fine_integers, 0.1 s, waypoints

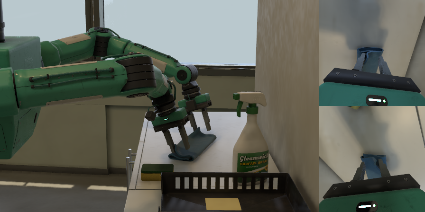R 572 220 42, 34 -5 -94, -88 34 -34, 40. L 655 436 43, 28 -19 -94, 88 -34 33, 40. Camera 555 -1434 574, -3 97 -23, 100 3 -1
57213,21987,4205,-16338,23576,-3509,3974,65454,43594,4261,23353,15740,1867,3973

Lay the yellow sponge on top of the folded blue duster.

56995,22047,4842,-16406,23620,-3548,3974,65234,43649,4878,23340,15751,1762,3973
